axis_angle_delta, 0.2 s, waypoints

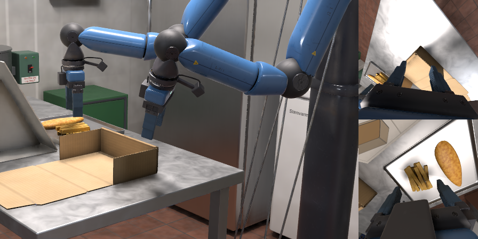R 573 -381 84, -1 1 -100, -11 -99 -1, 94. L 512 48 131, 1 -35 -94, 67 70 -25, 60. Base. Camera 1125 1331 512, -46 -85 -25, -89 46 4

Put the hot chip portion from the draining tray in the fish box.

right position: 0.1 -0.7 -0.5; rotation: -0.08 -0.07 0.99 5.7
left position: 0.1 0.4 -0.1; rotation: -0.46 0.38 0.80 4.4
base: 0.0 0.0 0.0
